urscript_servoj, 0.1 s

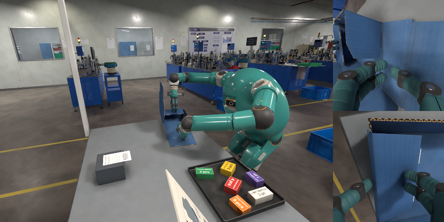R joints 96 67 -56 110 91 -86 -25, 509 -150 884, 8 18 -98, 0 98 18, 50, tips 0 -34 145, 12 33 147, -12 33 147. L joints 82 75 -64 93 138 -55 -78, 525 147 835, -4 -80 -60, 3 60 -80, 4, tips 0 11 146, 12 -10 147, -12 -10 147. Torso joints 380. Base. Camera 752 1057 1304, -15 -93 -33, -99 17 -3
servoj([1.6793, 1.1720, -0.9774, 1.9120, 1.5956, -1.5056, -0.4420]) # right
rq_move(154) # right
set_thumb([0.000, -0.034, 0.145]) # right
set_index([0.012, 0.033, 0.147]) # right
set_middle([-0.012, 0.033, 0.147]) # right
servoj([1.4327, 1.3061, -1.1179, 1.6220, 2.4044, -0.9643, -1.3577]) # left
rq_move(247) # left
set_thumb([0.000, 0.011, 0.146]) # left
set_index([0.012, -0.010, 0.147]) # left
set_middle([-0.012, -0.010, 0.147]) # left
set_torso([0.380])
set_base([0.000, 0.000, 0.0000])

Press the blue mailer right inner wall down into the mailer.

servoj([1.6815, 1.1718, -0.9773, 1.9122, 1.5949, -1.5069, -0.4410]) # right
rq_move(155) # right
set_thumb([0.000, -0.033, 0.146]) # right
servoj([1.4758, 1.2654, -1.1379, 1.4953, 2.4319, -1.0325, -1.4060]) # left
rq_move(246) # left
set_thumb([0.000, 0.011, 0.145]) # left
set_base([0.000, 0.000, -0.0002])
